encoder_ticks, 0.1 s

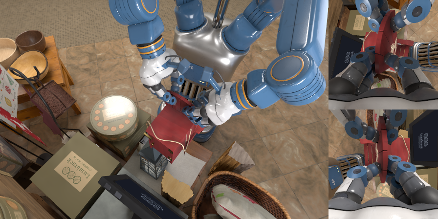R joints -38 56 -46 50 43 80 16, 601 52 533, 8 44 -89, 97 -23 -3, 1, tips 0 -13 114, 15 11 120, -15 10 121. L joints -14 42 -33 64 44 77 -16, 607 128 521, 15 -64 -76, -99 -12 -9, 1, tips 0 12 114, 15 -11 120, -15 -12 120. Torso joints 30. Camera 863 171 915, -47 -24 -85, -48 87 2
1618,2688,1522,2620,2537,2957,2232,1,0,-13,114,15,11,120,-15,10,121,1883,2530,1678,2774,2545,2926,1864,1,0,12,114,15,-11,120,-15,-12,120,30

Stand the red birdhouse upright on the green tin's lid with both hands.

1629,2634,1501,2705,2525,2939,2178,0,0,1,105,15,-6,109,-15,-11,108,1833,2547,1690,2782,2552,2898,1890,0,0,0,106,15,8,108,-15,8,107,31
